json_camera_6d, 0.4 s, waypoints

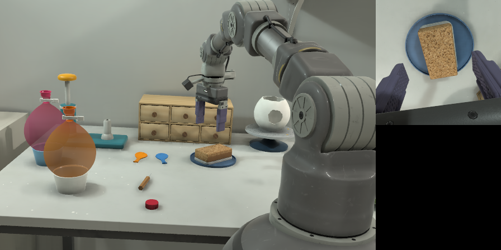R 70 -5 1311, -4 95 30, -63 -26 73, 86. Camera 472, 5 -96 -27
{"arm": {"position": [0.070, -0.005, 1.311], "rotation": [-0.775, 0.163, -0.610, -0.631, -0.257, 0.732], "gripper": 0.086}}

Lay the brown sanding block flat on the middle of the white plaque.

{"done": true}
